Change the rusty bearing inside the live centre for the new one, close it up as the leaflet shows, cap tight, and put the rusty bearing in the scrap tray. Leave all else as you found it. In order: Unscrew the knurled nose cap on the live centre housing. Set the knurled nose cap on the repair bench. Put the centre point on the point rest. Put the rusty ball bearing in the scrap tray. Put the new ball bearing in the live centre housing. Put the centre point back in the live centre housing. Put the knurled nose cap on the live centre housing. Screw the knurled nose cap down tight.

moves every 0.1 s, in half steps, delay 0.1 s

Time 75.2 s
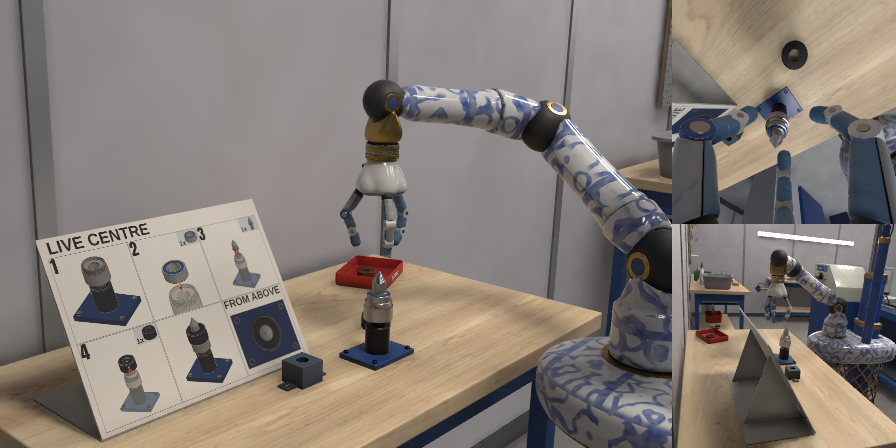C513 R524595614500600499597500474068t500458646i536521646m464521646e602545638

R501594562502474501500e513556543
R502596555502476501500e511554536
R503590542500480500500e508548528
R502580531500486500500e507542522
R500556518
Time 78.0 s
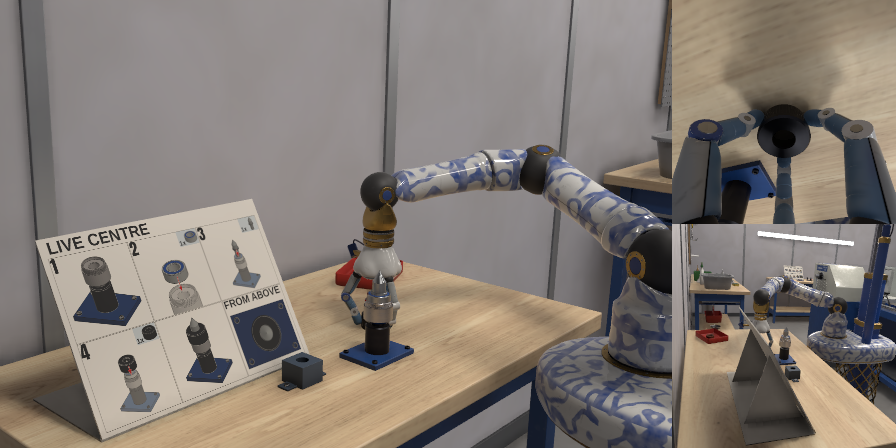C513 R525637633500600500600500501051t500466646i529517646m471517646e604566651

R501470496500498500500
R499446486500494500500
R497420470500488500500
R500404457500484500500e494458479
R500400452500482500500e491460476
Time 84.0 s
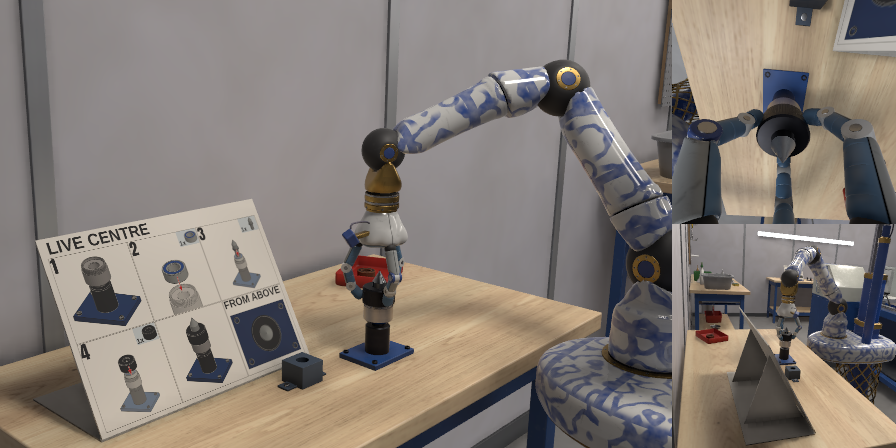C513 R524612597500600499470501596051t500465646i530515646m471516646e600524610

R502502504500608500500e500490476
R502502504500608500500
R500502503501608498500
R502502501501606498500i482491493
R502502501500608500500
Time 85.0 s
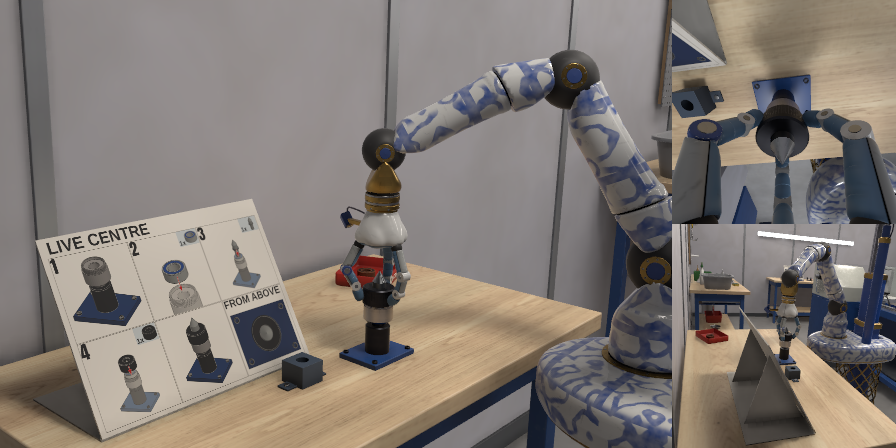C513 R524612597500600499598500519051t500465646i528516646m470515646e599519597

R500504503502496501500t500513496i488491495m515493495
R500504503502492501500t500504499i496497499m505497499
R500504503501484498500t500499500i501500500m500500501
R500504503501472498500t500499500m499501500
R500502503500440500500t500498500i502501500m499501500
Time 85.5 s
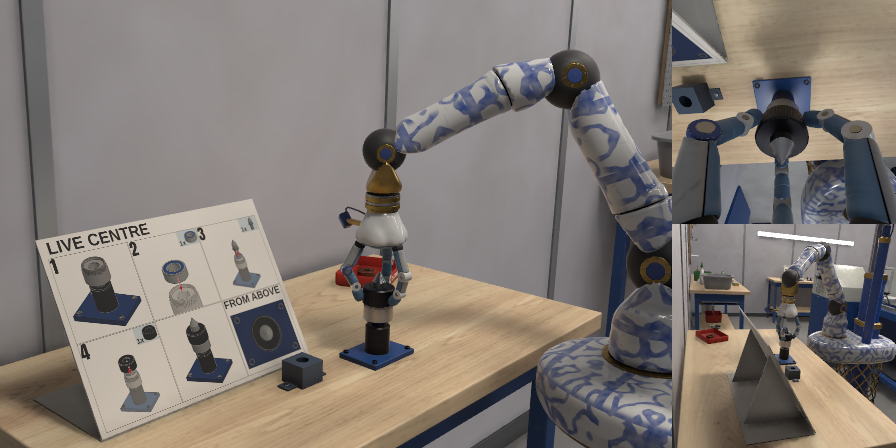C513 R524612597500600500597500524053t500464646i528517646m468515646e600519597

R500500500500406500500t500498500i503501500m499502499
R500500500500392500500t500497500i503502500e500506527
R500500500500390500500i502501500
R500498500500392500500t500499500i503502500m499501500
R500498500500390500500m499502500
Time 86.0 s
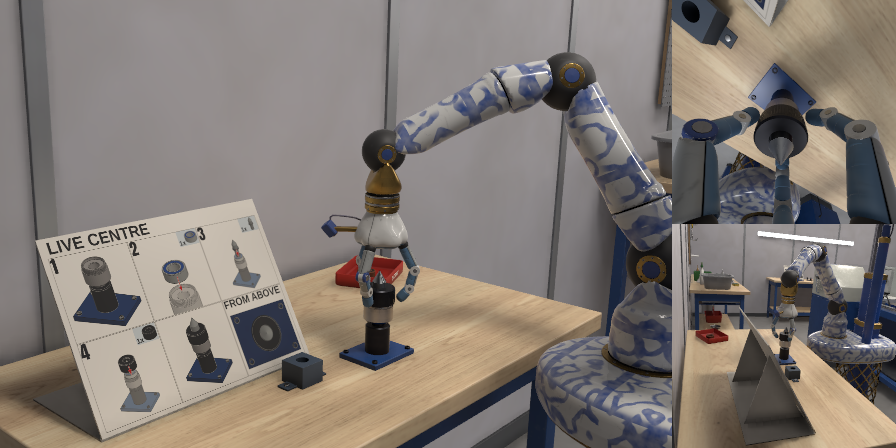C513 R524612597500600500541500591060t500460646i531518646m466517646e600520602

R500500500500390500500e502512531
R500500500500390500500i502500500
R500500500498392499500
R500498500498392499500m500501500e499516534
R500498500500392500500
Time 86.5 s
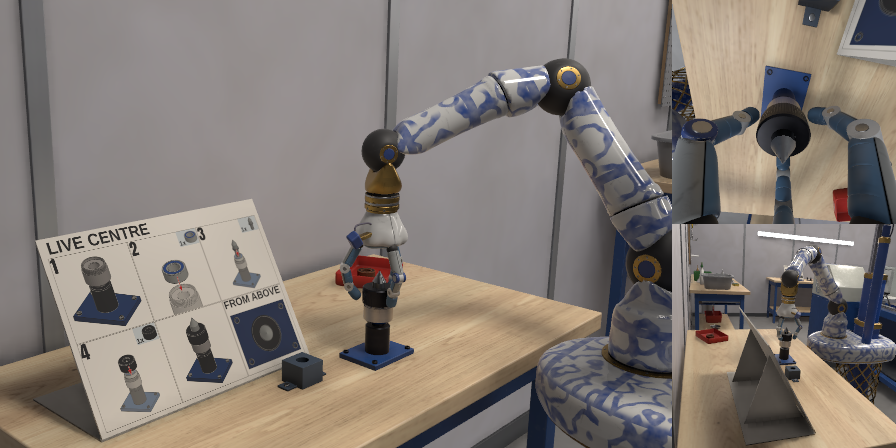C513 R524612597500600500453500588063t500460646i534519646m466519646e600523609

R500500500499392502500
R501500498500392500500e498522536
R500500500500392500500
R500500500500390500500
R501498498500390500500e495526536
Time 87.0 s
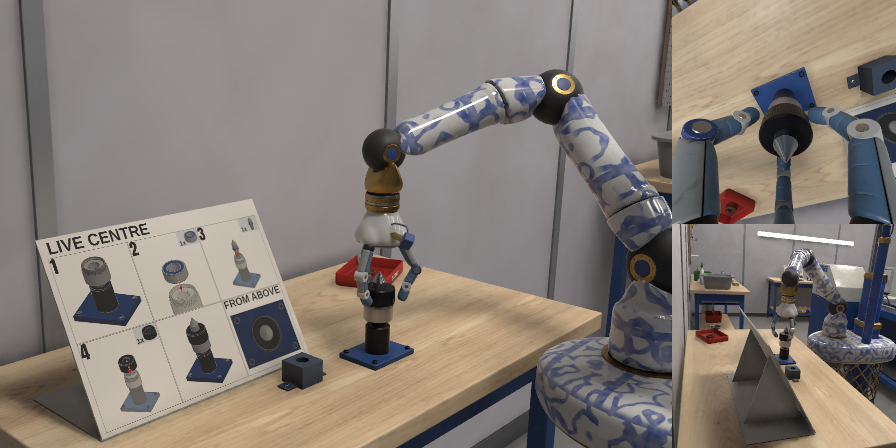C513 R524612597500600500400500497063t500460646i534519646m466519646e600528618

R501498498500392500500
R500500500500390500500
R500500500500392500500e491532532
R500500500500392500500
R500500500500392500500
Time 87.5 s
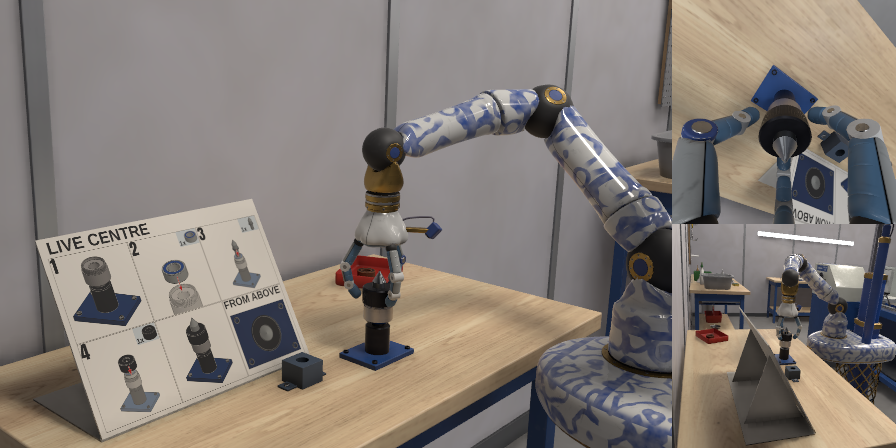C513 R524612597500600500450500414063t500460646i534519646m466519646e599535627

R498500499500392500500e490536526
R498500499500392500500
R500500500500392500500e490536523
R501498498502392501500
R501500498502390501500e490536521
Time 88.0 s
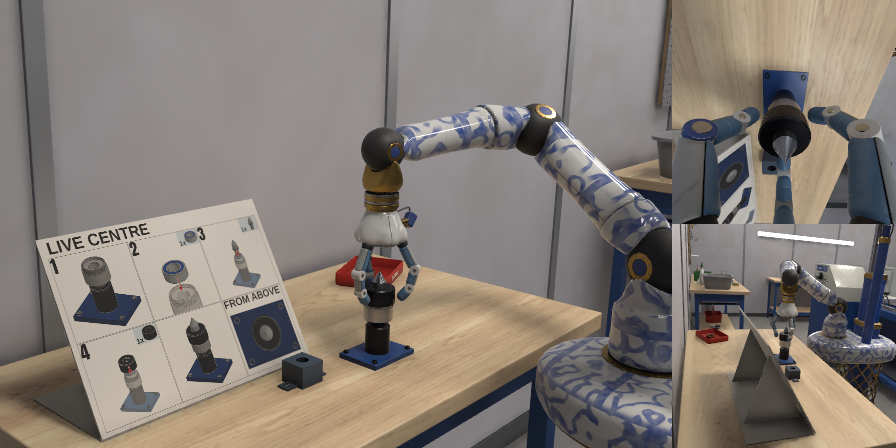C513 R524612597500600500537500407063t500460646i534519646m466519646e597545634

R501500498500390500500
R500500500500390500500
R500498500500390500500e490534515
R500498500500390500500
R500500500500392500500
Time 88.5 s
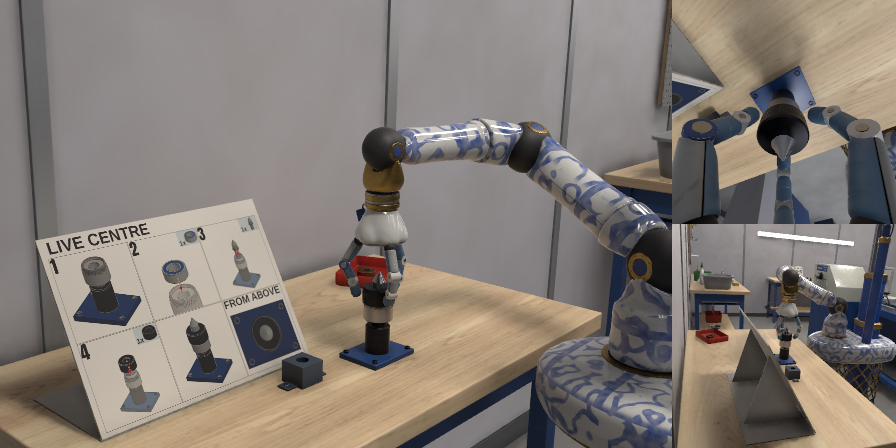C513 R524611597500600500600500493063t500460646i534519646m466519646e594554639

R501500498500400500500e492528509
R501500498500436500500
R500500500500476500500
hold
hold
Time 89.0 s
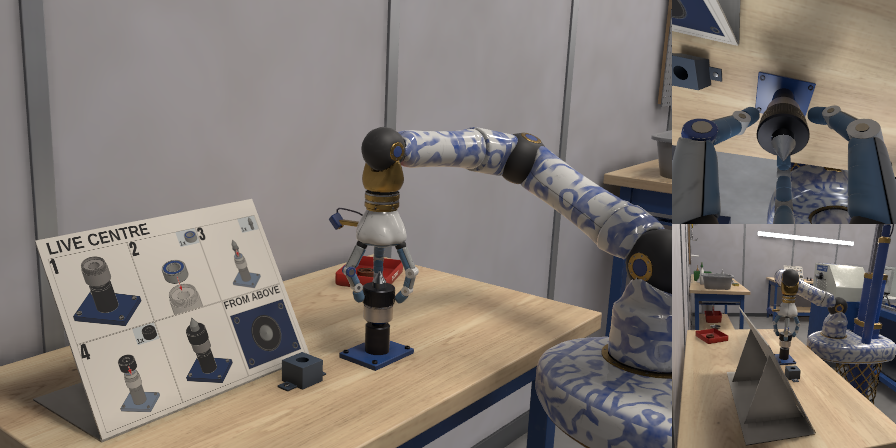C513 R524611597500600500587500549063t500460646i534519646m466519646e592559641

R500500500500504500500t500502500i498499500m502499500
R500500500500506500500t500508500i493497500m507497500
R500498500500506500500t500501500i498499500m502499500
R500498500500508500500t500507498i491495498m509495498
R500500500500516500500t500512496i485492495m514492495
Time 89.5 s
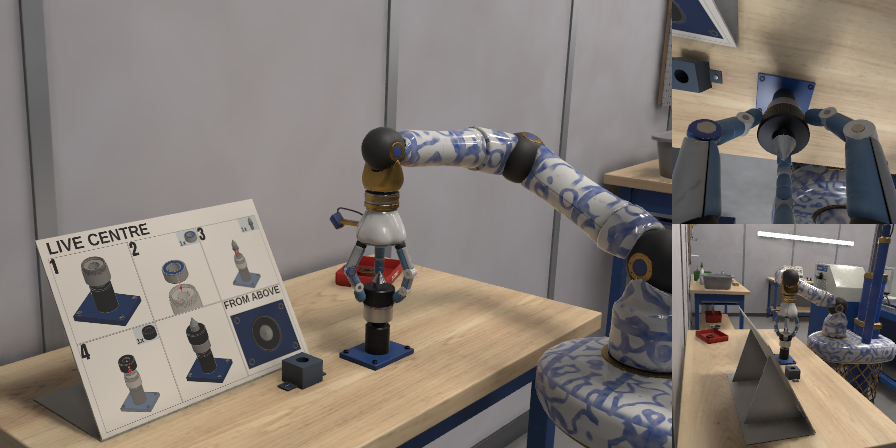C513 R524611597500600500589500546056t500463647i531518646m469518646e592559640

R500500500500530500500t500517495i480489492m520488492
R500500500500560500500t500515496m518489493e505488497
R502500501500590500500
R502498501500606500500e511470491
R502498501500610500500i482490493
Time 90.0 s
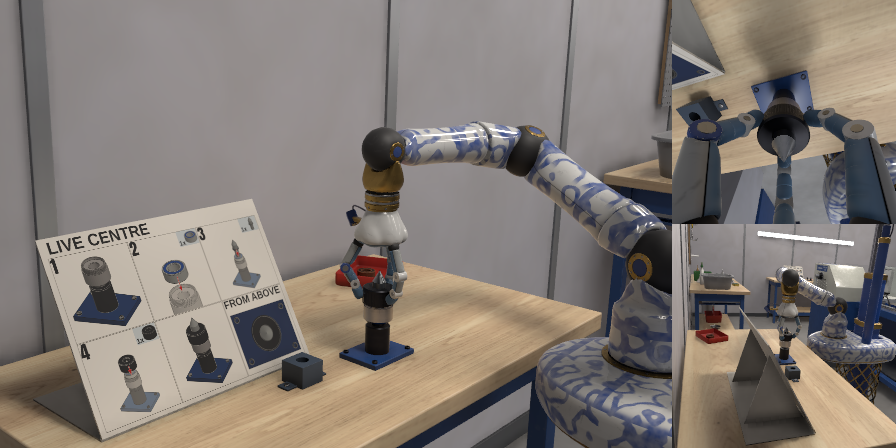C513 R524612597500600500600500494051t500466646i529516645m471517645e593555639

R500500500500610500500e509468487
R500500500500610500500
R500498503498610499500
R500498503500608497500e509470481
R502500501501608498500
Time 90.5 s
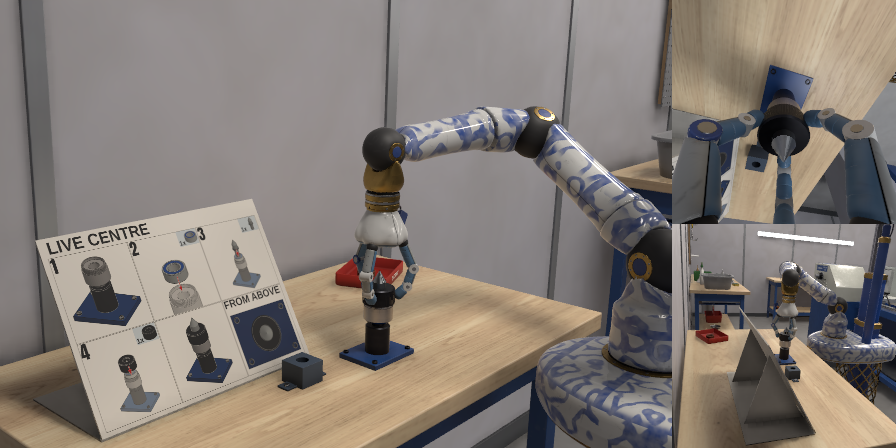C513 R524612597500600500548500412051t500466646i528517645m471517646e596546635

R502500501500608500500
R502500501500610500500e507468477
R500500503498610499500
R500500503498608499500
R500500503500608500500e507470471
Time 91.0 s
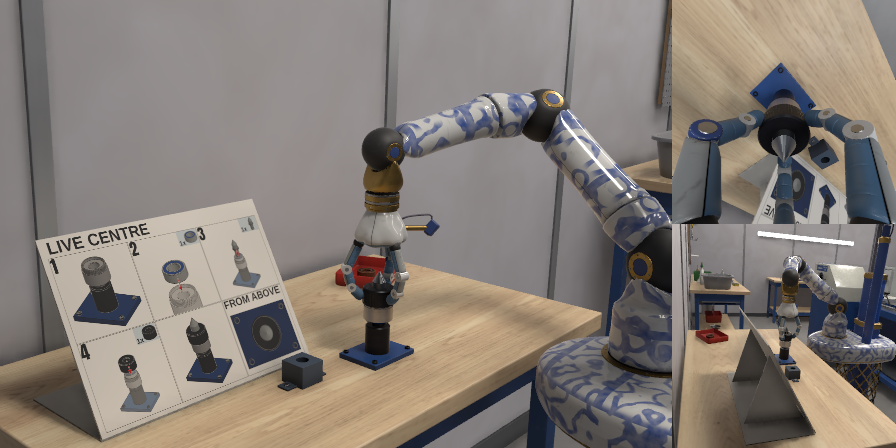C513 R524612597500600500460500408051t500467646i529517645m471517645e598537629

R500500503501608498500
R500500503498608499500
R500500503500610500500e506474468
R503500503500610500500
R502500504500610500500
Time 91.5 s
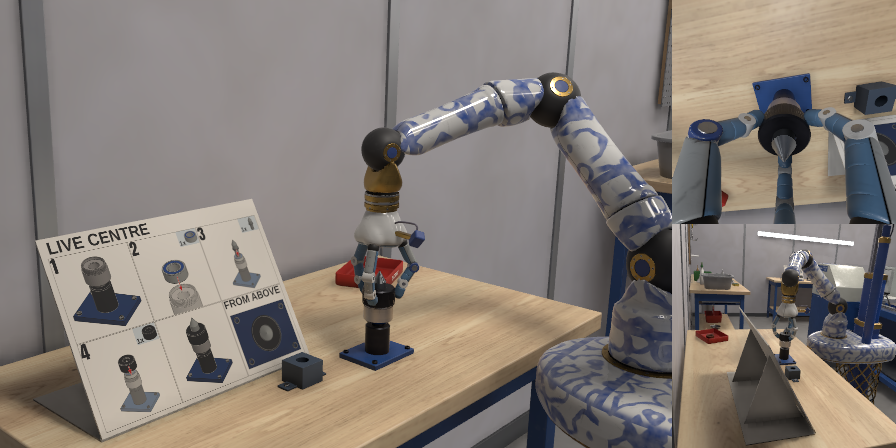C513 R524612597500600500400500495051t500467646i530517646m472518645e599530620

R502498504500608500500e504480469
R500498503500608500500
R500500503500608500500
R502500501500610500500i480491493m516488494
R503500503500610500500e500486473
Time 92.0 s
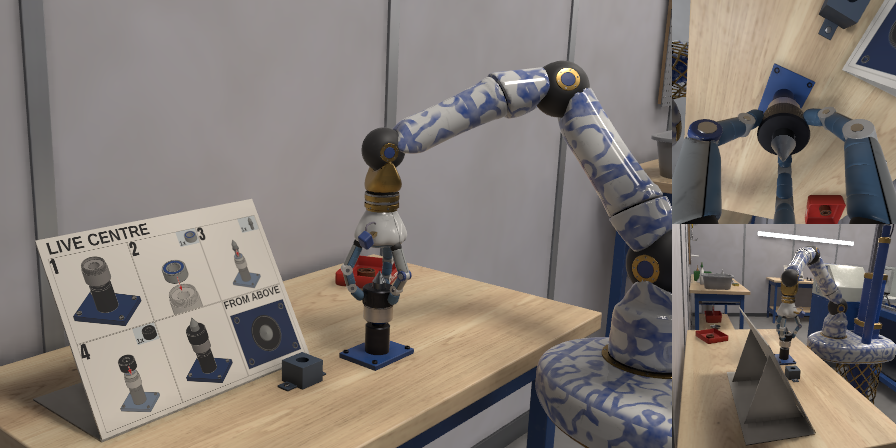C513 R524612597500600500442500582051t500466646i530516646m472517645e600524611

R502500504500610500500
R502500504501608498500
R502500501501608498500
R502500501500608500500
R500500503500608500500e501492480
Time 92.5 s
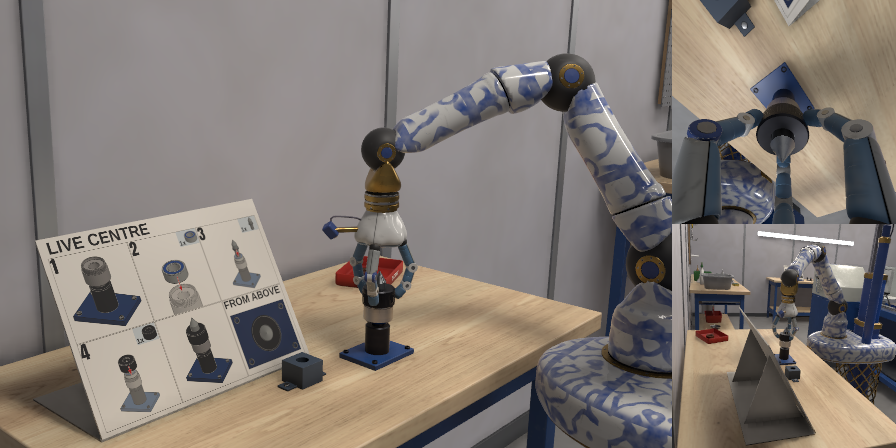C513 R524612597500600499539500592051t500465646i529516646m471516646e600521603

R500500503501608498500
R500500503501608498500
R502500501502602501500i484491494m519491493
R500500503502564501500
hold
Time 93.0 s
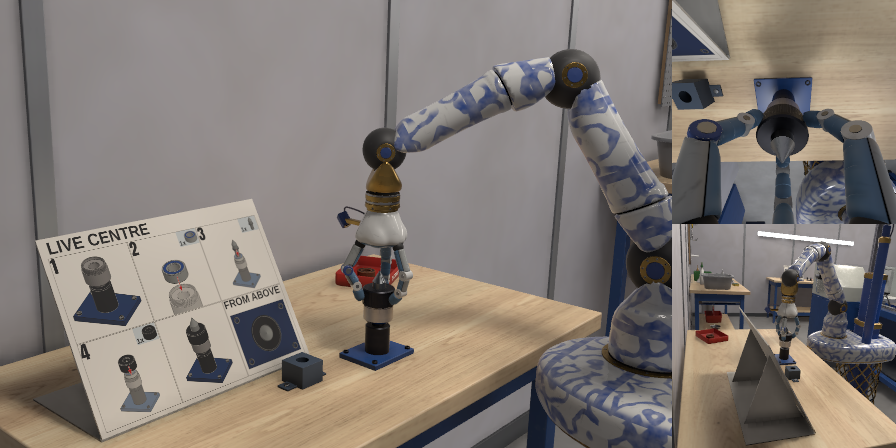C513 R524612597499600500597501523051t500465646i527516646m470515646e600519597

R500500503501504498500
hold
hold
R500500503500496500500t500511497i488492496m515493495
R500500503500492500500t500504499i496497499m505498499
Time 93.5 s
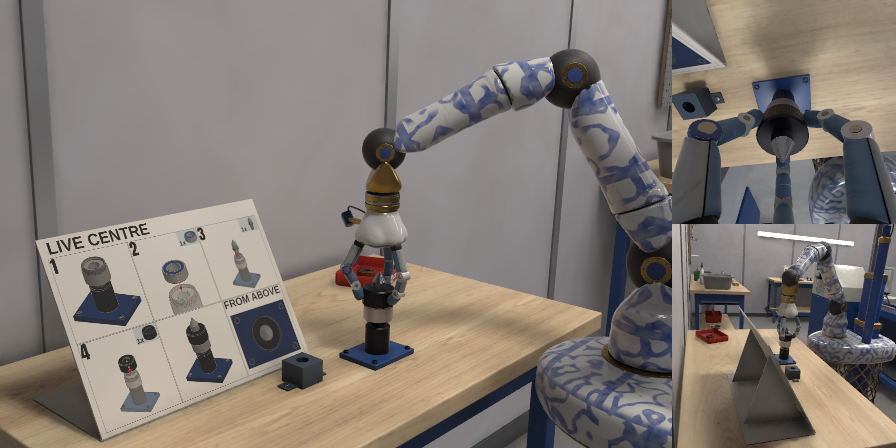C513 R524612597500600500598500518051t500465646i528517646m470516646e599519596

R500500503500484500500t500499500i501500500m500501500
R500500503500470500500t500499500i501500500m499501500e501504511
R500500503500438500500t500498500i502501500m499501500
R502500501502408501500t500498500i502501500m499501500
R501500498500394500500t500498500i503502500m499501500
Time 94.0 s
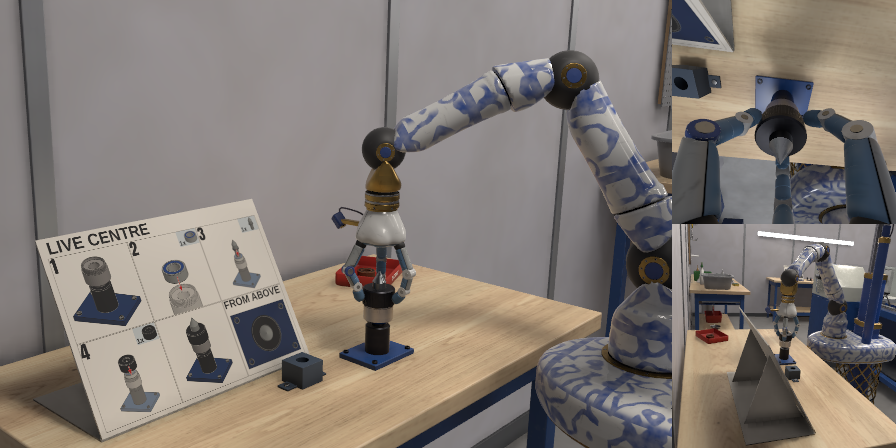C513 R524612597500600500587500550056t500462646i529517646m467517646e600519598

R501500498500390500500t500498500i502501500e499508528
R500500500500390500500
R500500500500390500500t500500499i502501500m500501500
R498500499500390500500t500501500m500501500
R500500500500390500500i502501500m500502500e501514533
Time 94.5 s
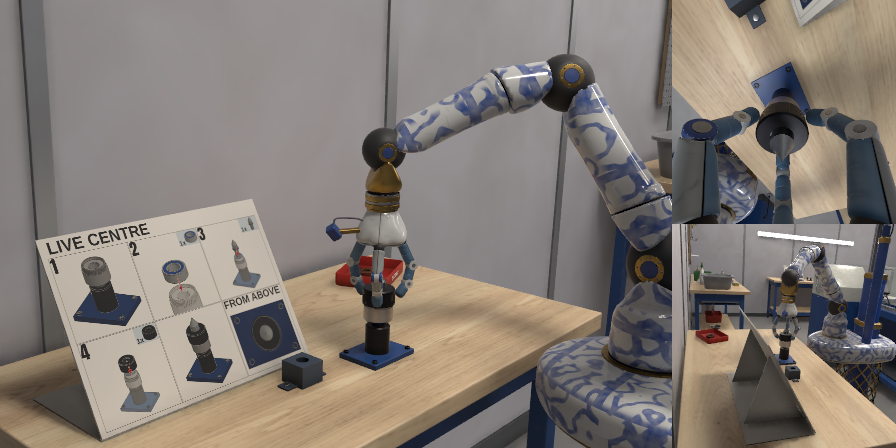C513 R524612597500600500504500600060t500461646i532519646m466518646e600521604

R502500501500390500500
R500500500500390500500i502500500
R498500499498390499500t500499500
R500500500498392499500e498520538
R502500501500392500500
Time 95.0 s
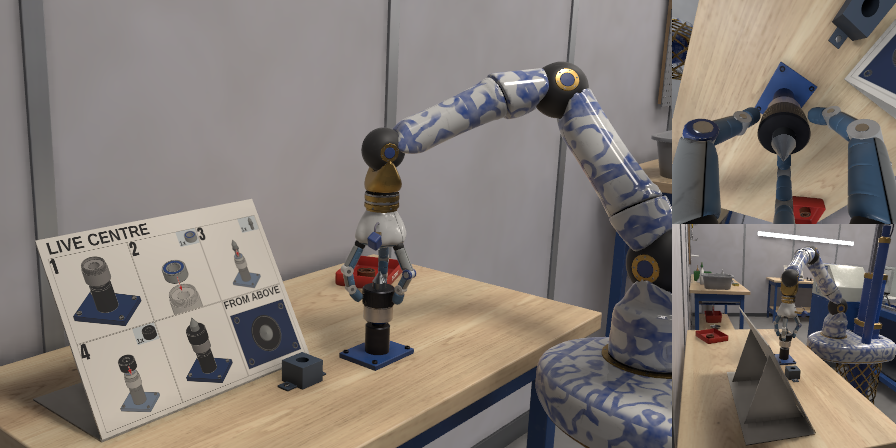C513 R524612597500600500417500555062t500461646i534519646m466520646e600525612

R500500500500392500500
R500500497500390500500e495526536
R500500500500392500500
R502500501500390500500
R500500497500392500500e494532534
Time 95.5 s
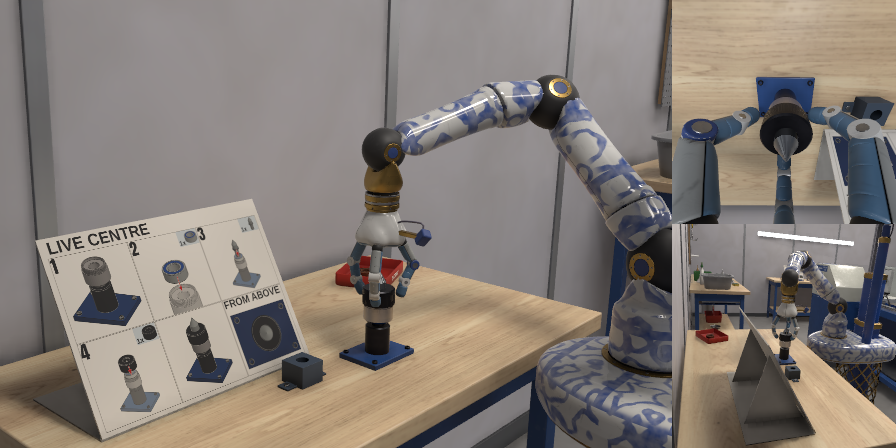C513 R524612597500600500409500459063t500460646i534519646m466520646e600531622

R500500497500390500500
R500500500500390500500
R500500500500392500500e492534530
R500500500500392500500
R500500500500392500500
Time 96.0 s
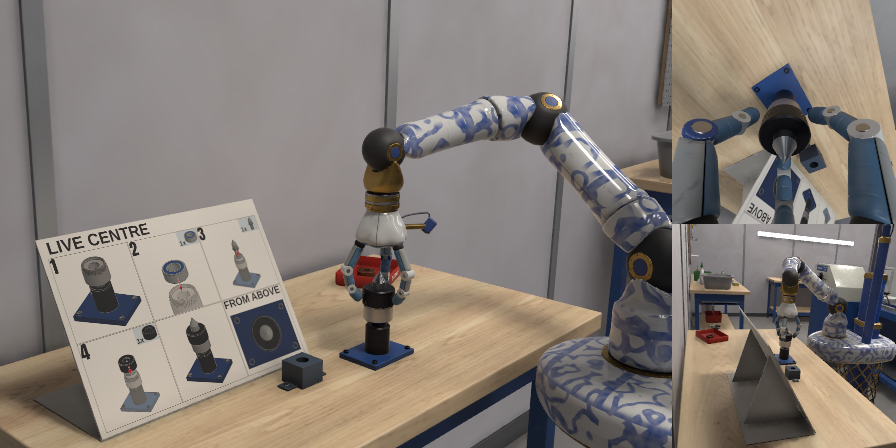C513 R524612597500600500486500401063t500460646i534519646m466520646e598539630

R501500498500390500500e490536523
R501500498500390500500
R500500500500390500500
R500500500500392500500e490536518
R498500499500392500500
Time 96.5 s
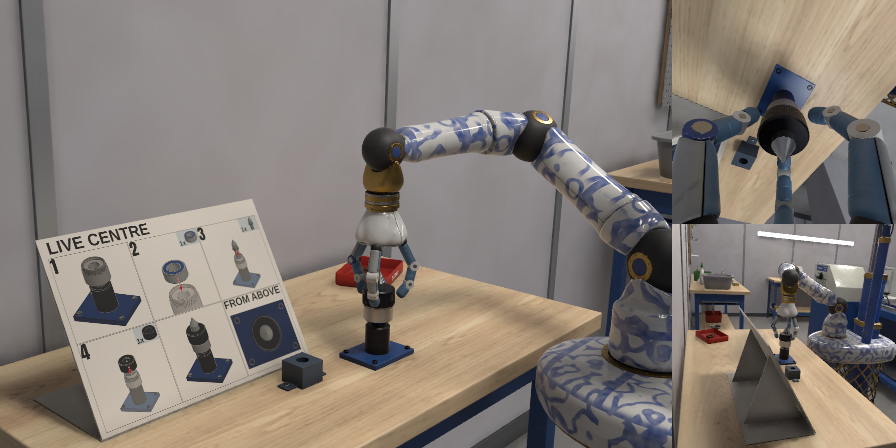C513 R524612597500600500577500436063t500460646i534519646m466520646e596548636

R500502500500392500500e490536515
R501500498500390503500
R501500498499392502500e491532513
R500500500500400500500
R500500500500436500500
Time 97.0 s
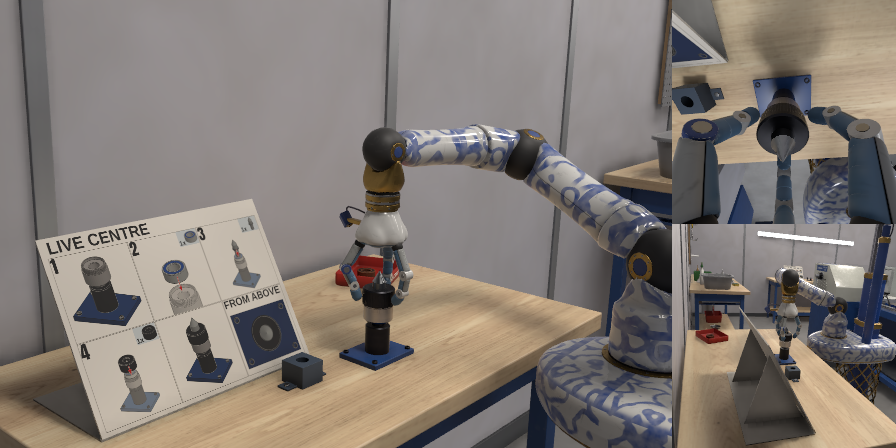C513 R524612597500600499595500531063t500460646i534519646m466520646e593557640

hold
R500500500
hold
hold
hold
R500498500500502500500t500505500i496498500m504498500
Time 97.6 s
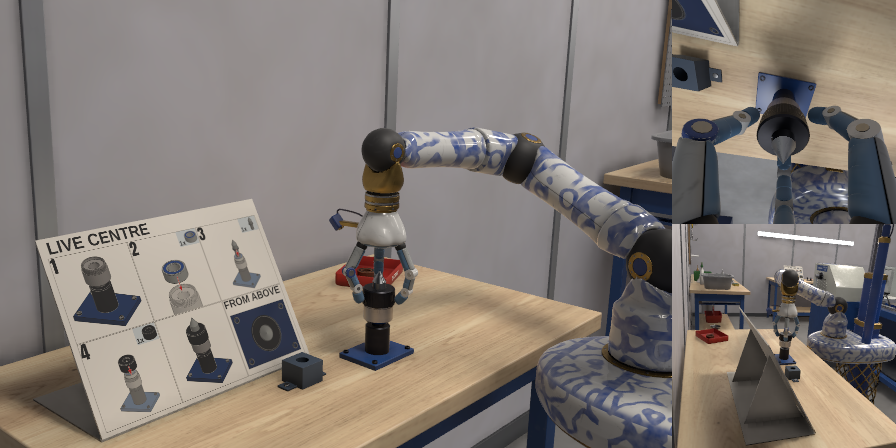C513 R524612597500600500588500548063t500460646i534519646m466520646e592559641

R500498500500504500500t500510500i492496500
R500500500500506500500t500505500m504498500
R500500500500508500500t500499500i497498500m504498500
R502500501500516500500t500502500i499500500m501499500
R502500501500530500500t500509498i492495498m508495498e501498498
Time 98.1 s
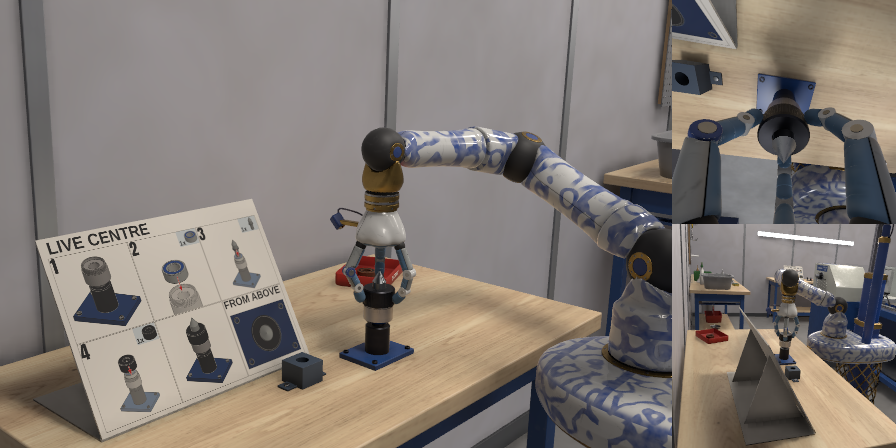C513 R524612597500600500590500543055t500464647i530517647m470518647e592559641

R501500498500560500500t500516495i484492494m515490494
R501500498500590500500t500519493i479489491m520487491
R500500500501606498500m519487492e508470488
R502500501501610498500t500518494
R502498501500610500500i480489492e509468487
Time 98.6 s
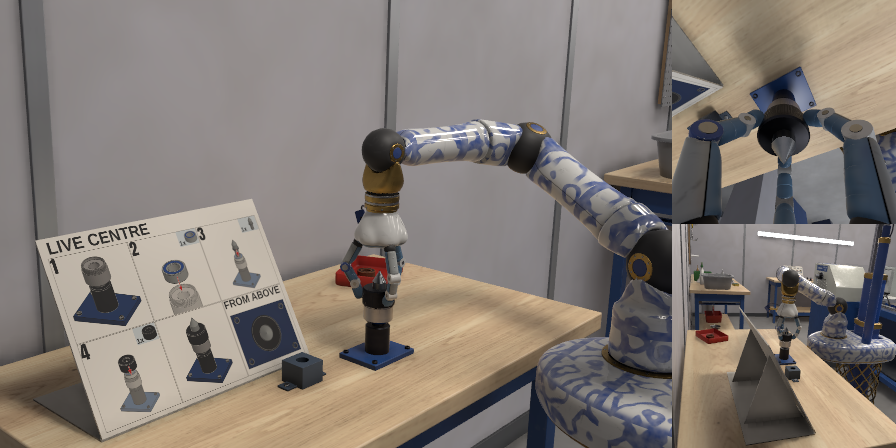C513 R524612597500600500597500474051t500467646i529516646m471518646e594554639

R502498501500610500500
R500498500500608500500e509468484
R500498500500608500500
R502498501500610500500
R502498501498610499500e507468477
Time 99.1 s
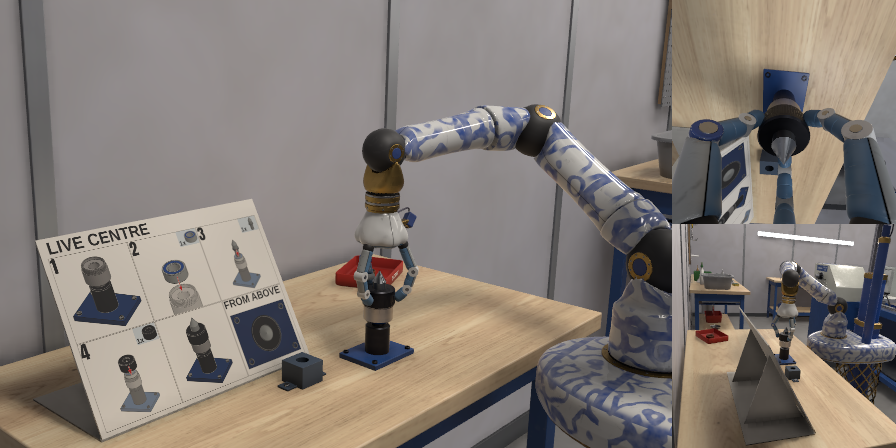C513 R524612597500600500530500405051t500467646i528517646m471518646e596545634

R502500501498610499500
R500500503500608500500m519486492
R500498503501608498500e505470473
R500498503501610498500
R500500503500608500500
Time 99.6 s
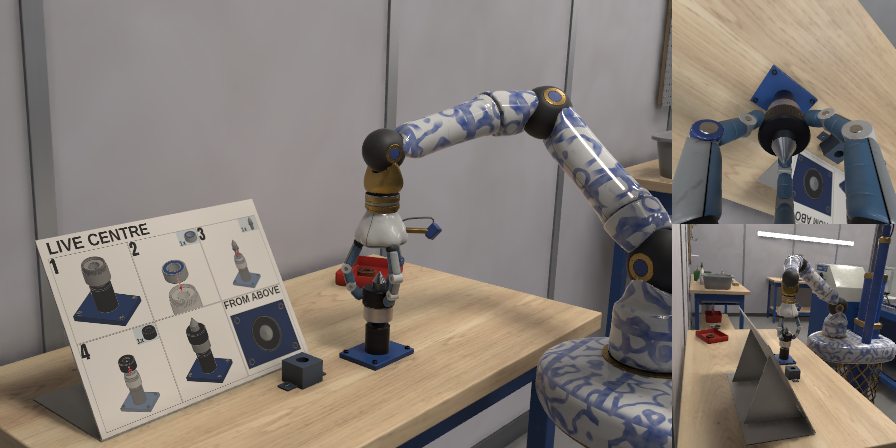C513 R524612597500600500435500424051t500467646i529517646m471518646e599536627

R500500503500608500500e505472470
R500498503500608500500
R500498503500608500500
R502498504500610500500e505478470
R502498504500610500500
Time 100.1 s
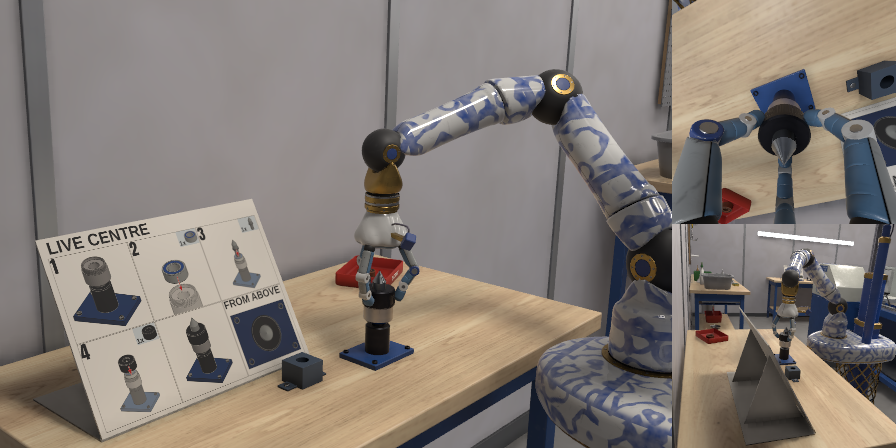C513 R524612597500600500401500515051t500467646i529517646m471518646e600528618

R502498504500608500500t500516495m518485492
R502500504500608500500
R502500504500608500500e501486472
R502498504500608500500
R502498504500610500500
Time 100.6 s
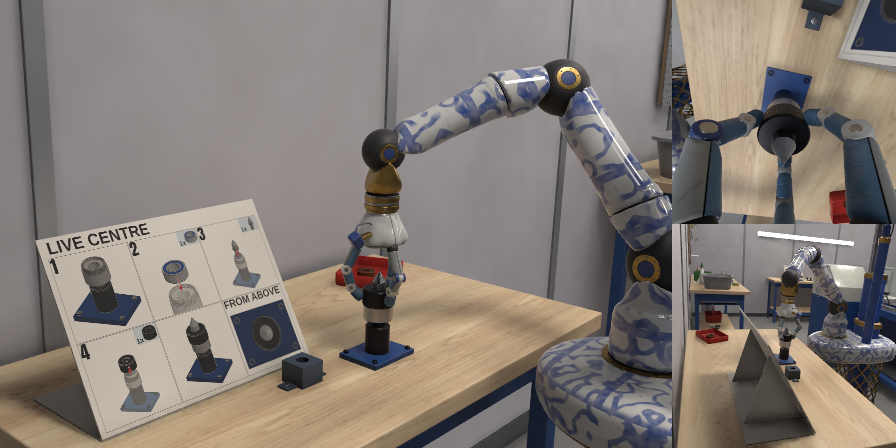C513 R524612597500600500450500587051t500466647i529516646m472517646e600523610

R502500504501610498500
R502500504501610498500e500490476
R503498503500608500500
R503498503500608500500
R502500501501608498500
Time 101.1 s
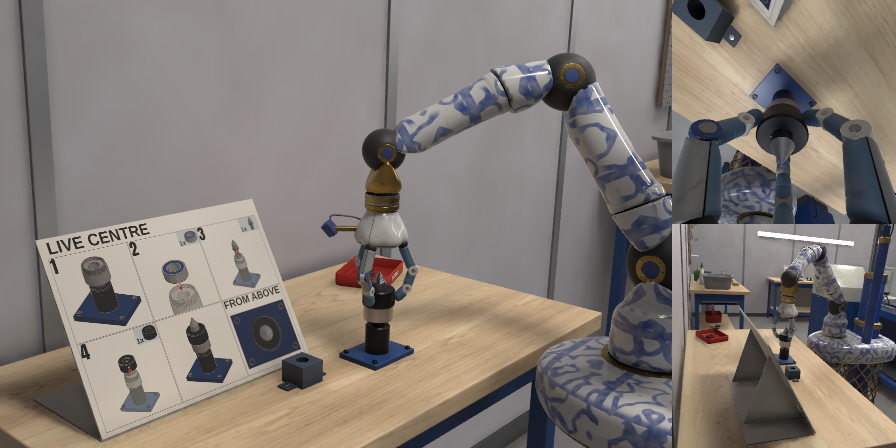C513 R524612597500600499556501583051t500465647i528515646m471516646e600520602

R502500501501610498500
R500498503501602498500
R500498503501564498500
Rt500519494
R500498503500504500500
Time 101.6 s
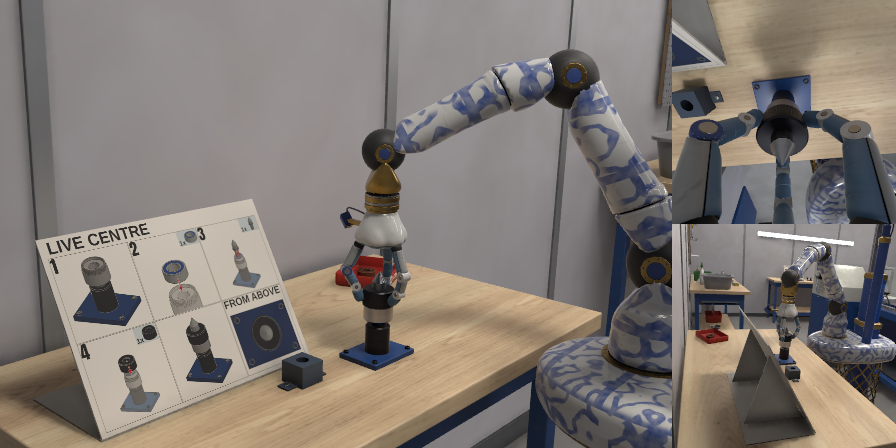C513 R524612597500600500598500519051t500466647i527516646m470516646e599519596

hold
Rt500514496i487491495m516490495
R502498501503496500500t500505499i496497499m506497499
R502498501503492500500t500499500i501500500m499500500
R502500501500484500500t500499500i501500500m499501500
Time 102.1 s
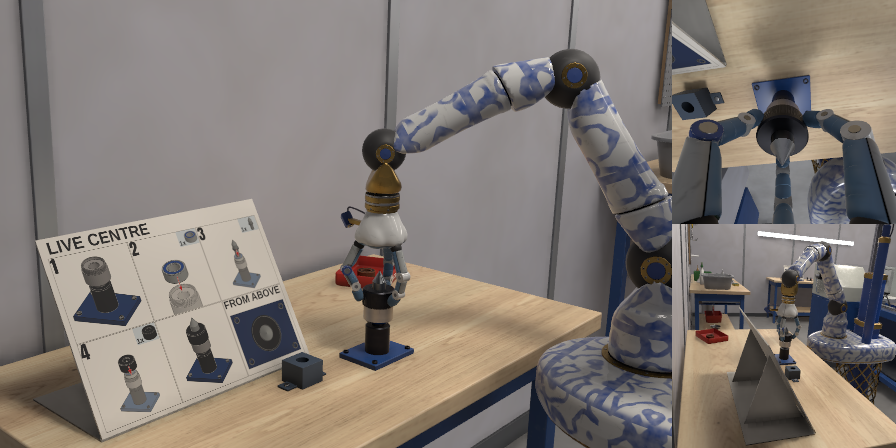C513 R524612597500600500598500518052t500465647i527517646m469516647e599519596

R500500503500472500500t500498500i502501500m499501500
R500500500500438500500t500498500i502501500m499502500
R501500498500408500500t500497500i503502500m498502500
R502500501500394500500e502508525
R500500500500390500500i503502500m499501500
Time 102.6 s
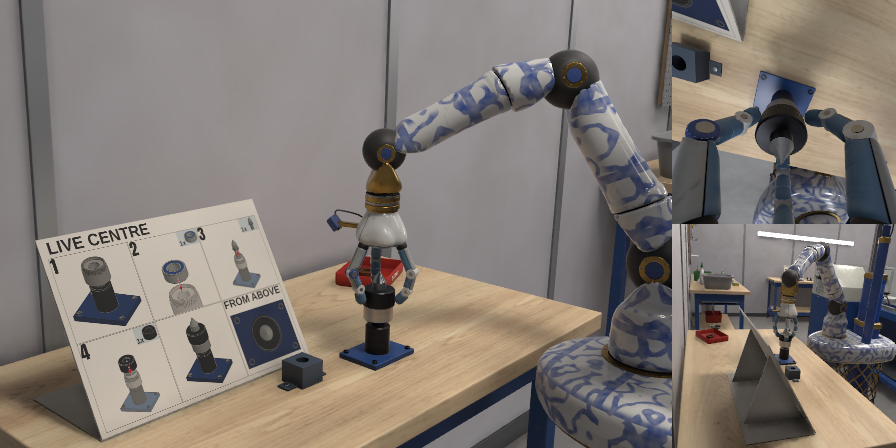C513 R524612597500600500581500558058t500462647i530518646m466518647e600519598

R500500500500390500500i503501500
R500500497500390500500
R500500500500390500500m501501500e499510531
R500500500498390499500i501500500
R500500500498390499500
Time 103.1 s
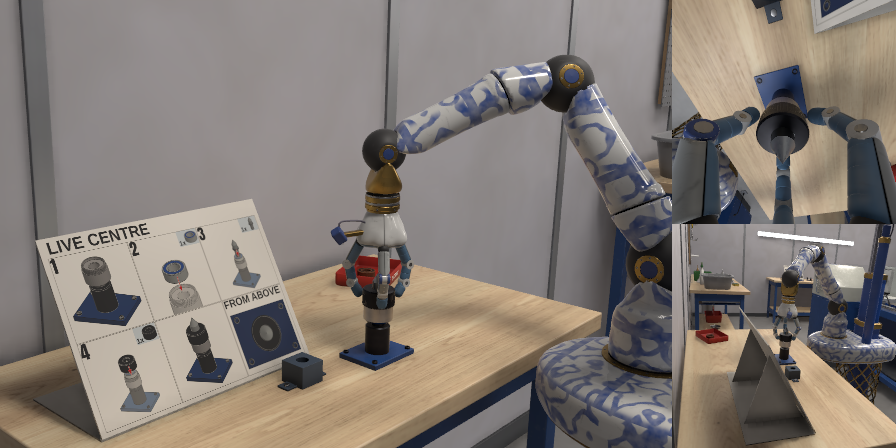C513 R524612597500600500483500599063t500460647i533520646m465519647e600521605

R500500500500392500500
R500500500500392500500e501516533
R500500500500390500500
R500500500500392500500
R501500498500392500500e498522536
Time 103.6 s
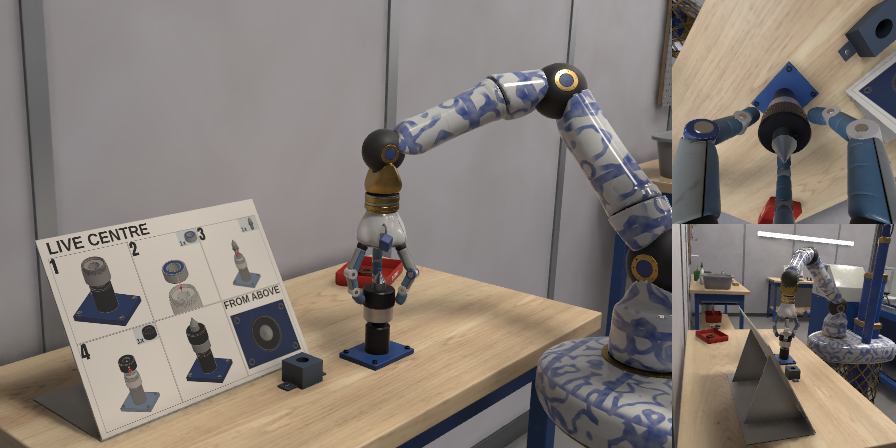C513 R524612597500600500407500538063t500460647i534519646m466520647e600525613

R501500498500390500500
R500500500500392500500
R498500499500392500500e494528537
R500500500500390500500
R500500500498392499500
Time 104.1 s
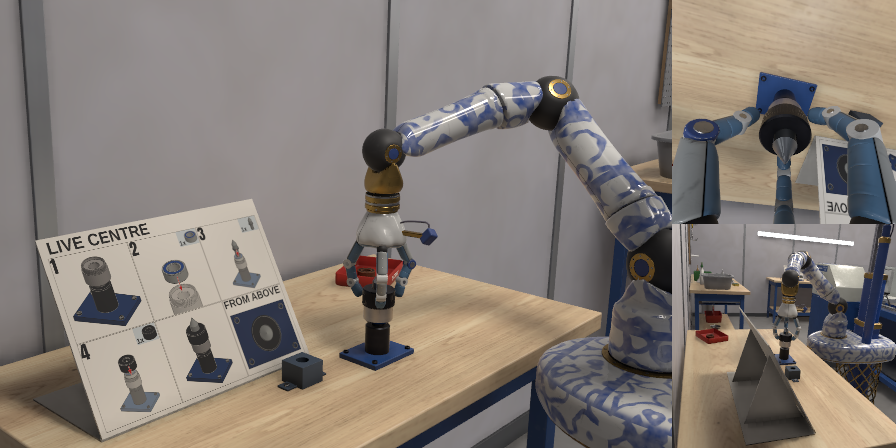C513 R524612597500600500419500442063t500460647i534519646m466520647e599531622

R501500498500390500500e494534532
R500500500500392500500
R500500500500390500500
R500500500500392500500e490534526
R501500498500392500500
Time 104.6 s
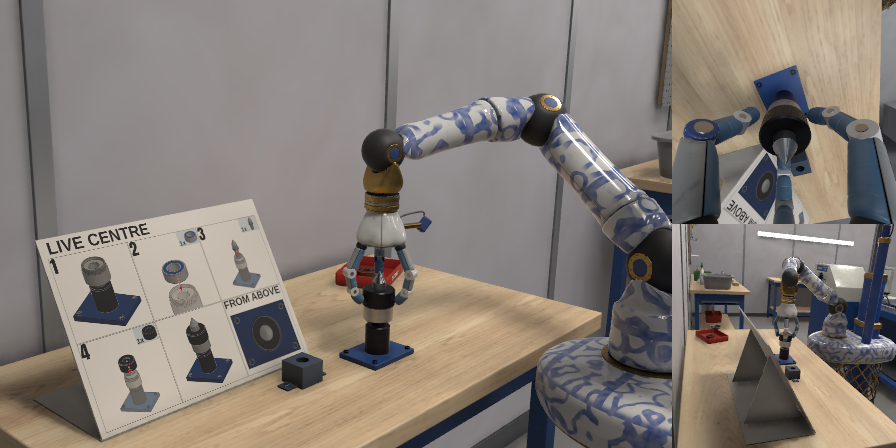C513 R524612597500600500507500400063t500460647i534519646m466520647e598540630

R500500500500390500500
R498500499502390501500e490536523
R500500497500390503500
R501500498500392500500
R500500500500390500500e490536515
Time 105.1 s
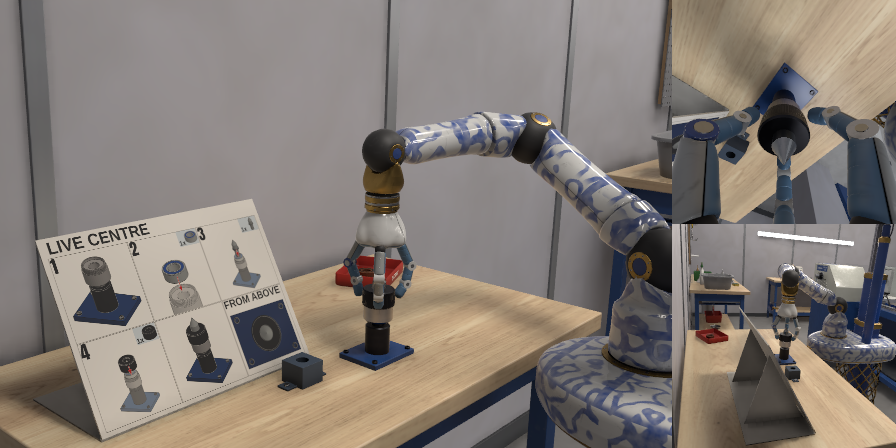C513 R524612597500600500588500453063t500460647i534519646m466520647e595549637

R500500500500390500500
R502500501500392500500
R501500498500398500500e491530511
R498500499500436500500
R499500502500476500500
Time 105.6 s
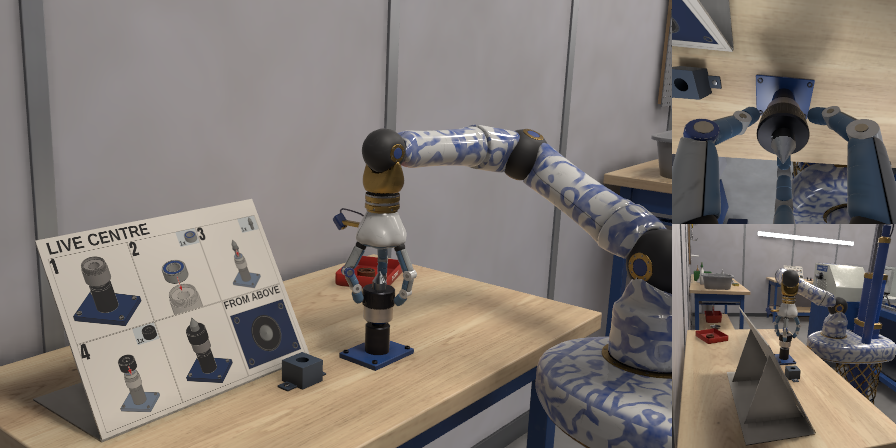C513 R524612597500600500589500545063t500460647i534519646m466520647e593557640

hold
hold
R500500500500502500500t500504500i498499501m503498500
R501500498500504500500t500506500i496498501m505497500
R501500498500508500500i496498500
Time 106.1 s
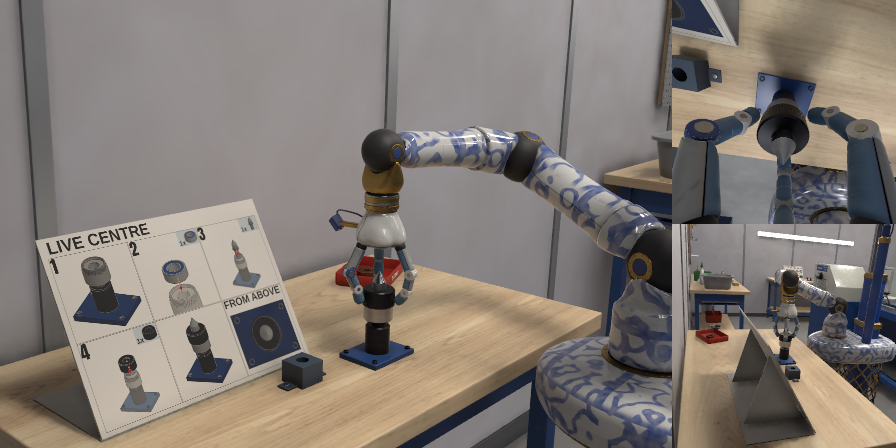C513 R524612597500600500588500548060t500462647i533519647m467519647e593558640

R500500500500510500500t500506500i495497500m505497500
R500500500500516500500t500502499i498498499m502499499
R500500500500528500500t500514495i483490494m516490494
R502500501500560500500t500527489i468482484m531482484e505486497
R502498501500592500500t500536483i458477473m540476474
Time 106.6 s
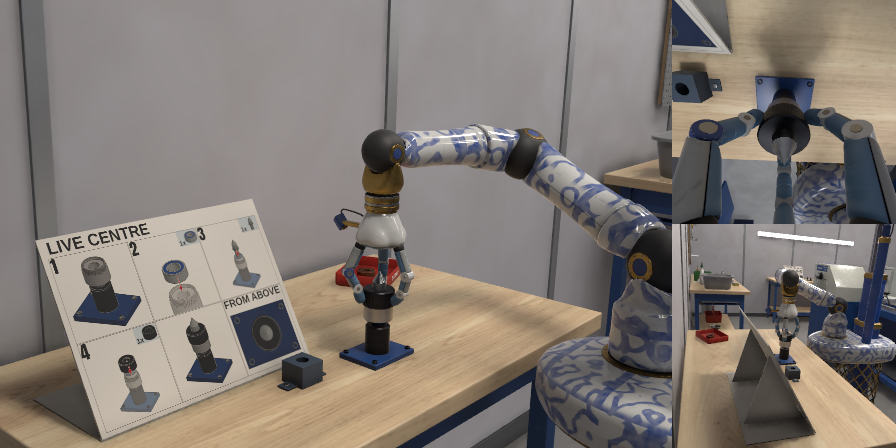C513 R524612597500600500595500530052t500466647i530517647m472517646e593557640

R502498501500608500500t500535483i460477473m539477474e511470488
R502498501500614500500
R502498501500614500500i461477474e509466484
R502498501501612498500t500534484
R502498501501610498500
